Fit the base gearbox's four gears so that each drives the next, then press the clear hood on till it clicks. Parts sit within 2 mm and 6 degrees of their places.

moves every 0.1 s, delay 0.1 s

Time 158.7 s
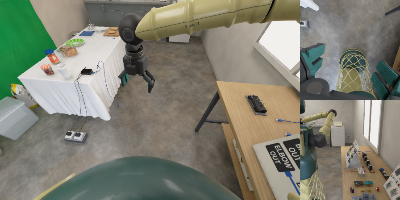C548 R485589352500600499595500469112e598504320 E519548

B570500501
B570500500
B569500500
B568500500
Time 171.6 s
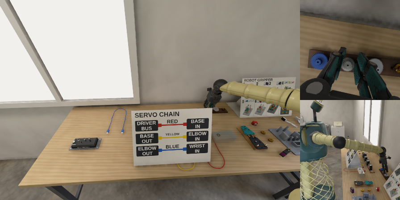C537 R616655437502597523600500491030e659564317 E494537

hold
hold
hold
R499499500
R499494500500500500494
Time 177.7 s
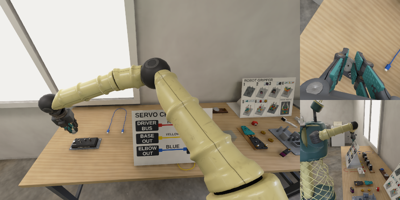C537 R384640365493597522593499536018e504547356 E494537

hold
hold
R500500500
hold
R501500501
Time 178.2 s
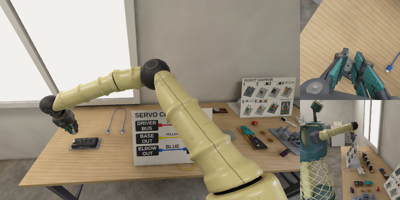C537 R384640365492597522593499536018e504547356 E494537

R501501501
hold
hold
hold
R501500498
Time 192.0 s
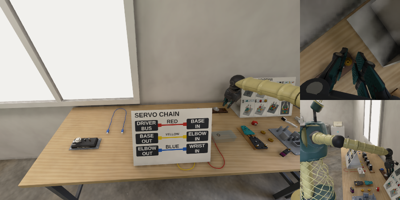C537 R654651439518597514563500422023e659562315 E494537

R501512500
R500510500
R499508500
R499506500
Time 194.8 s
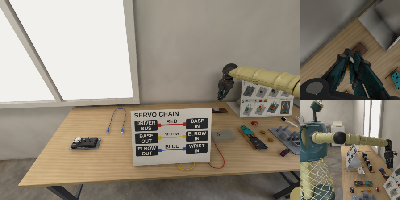C537 R632629441519597512554500416010e653551319 E494537

R453470497499516501500
R452472497499517501500
R452474495500518501500
R450475493500519500500
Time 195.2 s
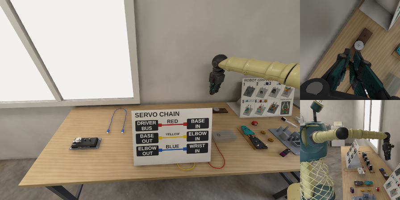C537 R612616439522597508532500405010e646543325 E494537

R449476491499519500500
R447478491499518501500e478486516
R447481490500518501500e478488516
R448483489500519500497e477487515
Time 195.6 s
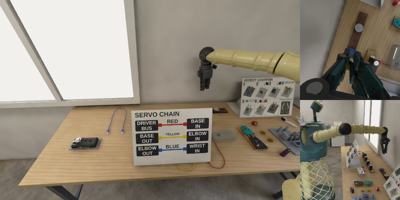C537 R590607435523597502504501400010e637536332 E494537

R447483488499519500500
R446484487499519501500
R447484487500519501500
R448485487500518501500
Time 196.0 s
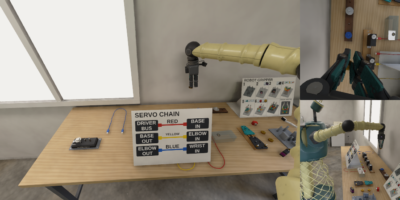C537 R567600430523597495475501403010e626530338 E494537

R448486486500518500500
R447487485499519500500
R447489485499519501500
R447491485500518501500
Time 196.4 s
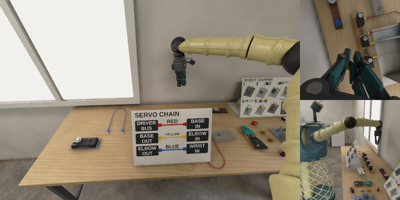C537 R545594423521597489449501414010e614523343 E494537

R447492484500518501500
R447494483500519500500e473493510
R447497482500519500500
R448499481500519501497
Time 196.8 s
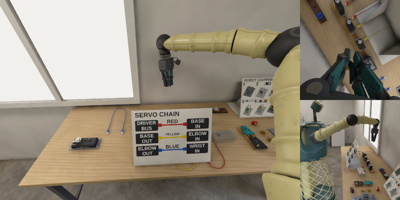C537 R521591416518597484427502431010e601520347 E494537

R448501480500518501500
R448503479500518501500
R447506479499519501500
R448508478499519501500
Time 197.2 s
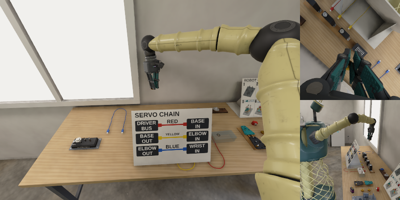C537 R499592407512597480411502454010e588516350 E494537

R450510478500519501500
R451511477500519501500
R452514476500518501500
R452516476500518501500
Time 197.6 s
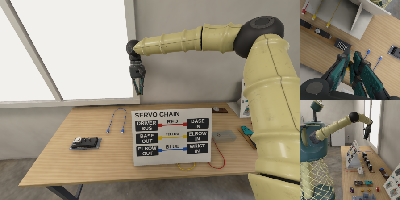C537 R477597397506597477402502481010e575515352 E494537

R453518476500519501500
R454520476500519501500
R455521476500519501500
R455521476500519501500
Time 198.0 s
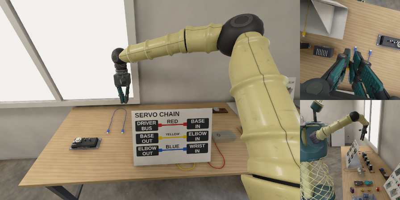C537 R457605386500597476400502509010e562514353 E494537

R455521475500518501500
R455521475500518501500
R454521475500519501500
R454521476501519501500
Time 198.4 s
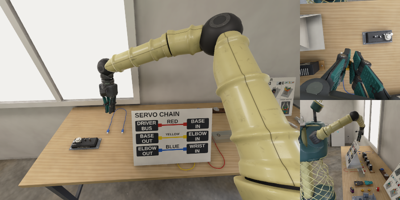C537 R437614374494597477407503536010e546513353 E494537

R454521476501518501500
R455521476500517501500
R455521476500515501497
R455521477501513501500
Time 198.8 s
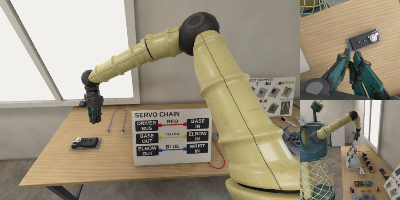C537 R417623363488597479420503559010e528514350 E494537

R455520476501510501500
R455521476500507501500e464520499
R458524478500505501500e468528503
R463527481500503501497e473534506
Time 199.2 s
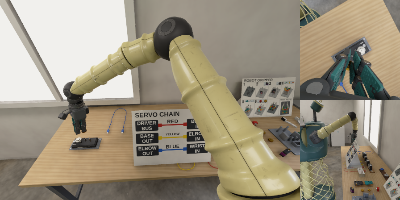C537 R398632352486597481429503570010e511521349 E494537

R476525487e482528506
R488521493501500501500e490518504
R497511499
hold
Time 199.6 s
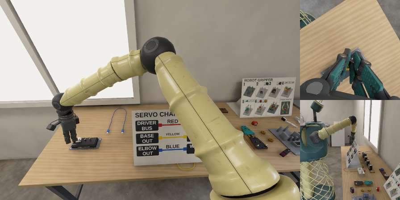C537 R389642347485597482430502571010e505529350 E494537

hold
hold
hold
R501500501
R502500502
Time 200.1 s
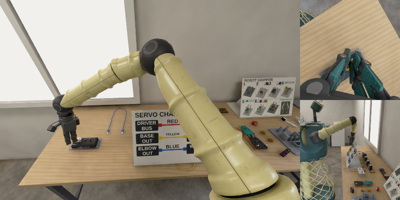C537 R389642347484597482430502571010e505529350 E494537

hold
hold
hold
R501500501
R502500503
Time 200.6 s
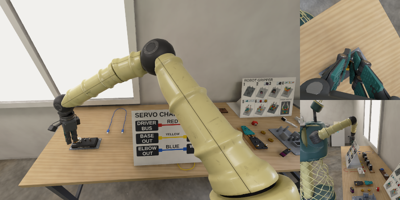C537 R390642348484597482430502571010e506529350 E494537

R504501506
R505502507
R504503506
R503504505
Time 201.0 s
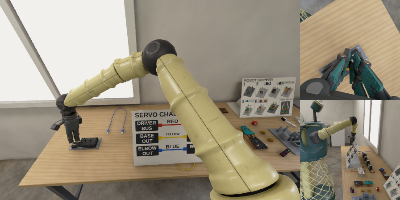C537 R391643350484597482430502571010e507530351 E494537

R502504503
R502503502
hold
hold
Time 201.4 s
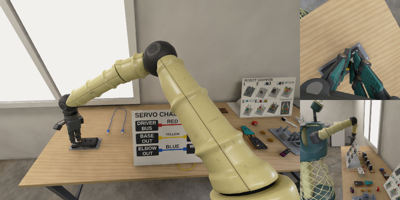C537 R392645351484597482430502571010e508531352 E494537

hold
R500500500
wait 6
R499500499
R499501499
R500503499
R500504500
R500506500
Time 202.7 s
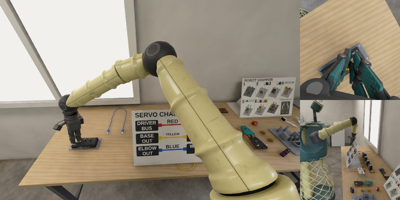C537 R392646351484597482430502571010e507532352 E494537

R500507500
R500507500
R500506500500500500497
R500504500500500500497
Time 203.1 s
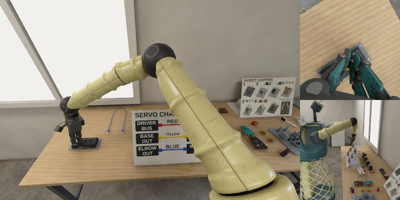C537 R392649351484597482430502571010e507534352 E494537

R500501500500500500497
hold
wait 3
R500501500500500500514
R500501500500500500508
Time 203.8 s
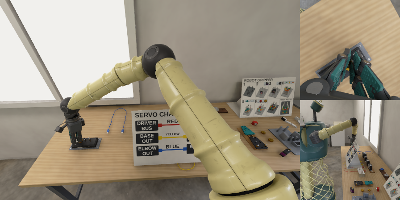C537 R392649351484597482430502571010e507534353 E494537

hold
hold
hold
hold
R503490500
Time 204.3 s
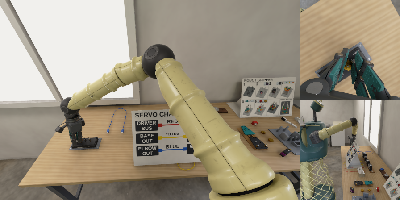C537 R392649351484597482430502571018e507534353 E494537

R509481503
R523477511
R537479518
R546483522500501499500
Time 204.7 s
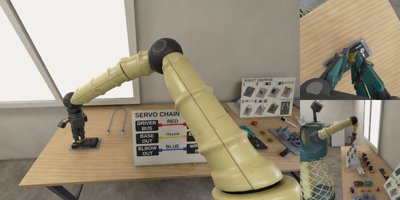C537 R401641356484597482430502571018e517528354 E494537

R549486523501501499500
R550487523501501499500
R550489523501502498500
R551490523501502498500
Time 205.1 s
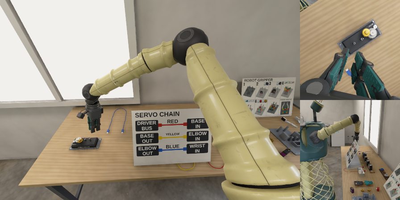C537 R423635366485598484432501573018e537521356 E494537

R551491523501502498504
R552491523501502498500
R551491522501502498500
R551493521501502498497
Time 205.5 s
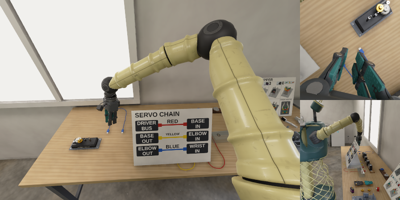C537 R445631376486598487434501575022e556517355 E494537

R551494522501502498500
R552495521501502497500
R552496521502502497500
R552497520502502498500
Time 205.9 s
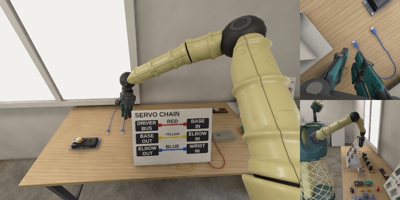C537 R468629386489599489436501577019e573514352 E494537

R552497520501502498500
R553498520501502498505
R553499520501502498503
R553500519502502498500
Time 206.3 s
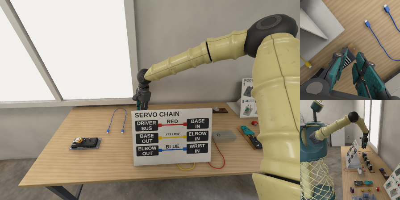C537 R491629395490599491439501579023e590514348 E494537

R551501519502502498500
R553502518501502498500
R553502518501502498500
R553502519502502497500
